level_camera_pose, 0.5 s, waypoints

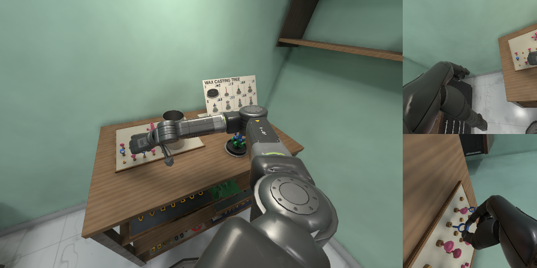R -240 465 425, -27 77 58, -91 0 -42, 3, tips 15 33 124, 16 58 125, 7 44 70, -9 40 62, -21 39 56. L -281 20 90, 0 100 -1, 75 0 -66, 96, tips 15 12 123, 21 -106 124, 4 -106 125, -13 -107 122, -28 -104 102. Head -49 37. Camera 530, 4 64 77, 100 -6 0
R440616356473577558409500458003t500500500i500500500m500500500r500500500l500500500 L430505272500600499575500434096t500500500i500500500m500500500r500500500l500500500 E500500

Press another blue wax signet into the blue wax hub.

R440612356473577558409500458000t502511497i502489496m500500494r500501495l500501496
